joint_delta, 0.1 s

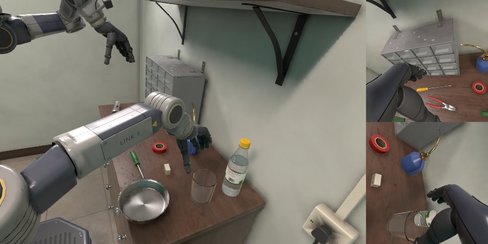R joints 60 74 -83 86 70 -52 -27, 600 -287 158, 28 -24 -93, 70 72 3, 96, tips 15 -12 123, 21 106 124, 4 106 125, -13 107 122, -28 104 102. L joints 35 102 -63 108 72 -109 100, 464 112 351, 6 -20 -98, -87 -49 5, 96, tips 15 12 123, 21 -106 124, 4 -106 125, -13 -107 122, -28 -104 102. Torso joints 605. Camera 326 -677 538, 43 76 -49, 89 -43 11

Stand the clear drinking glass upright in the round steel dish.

R492482490470510515437500t500500500 L500500501501501499501500
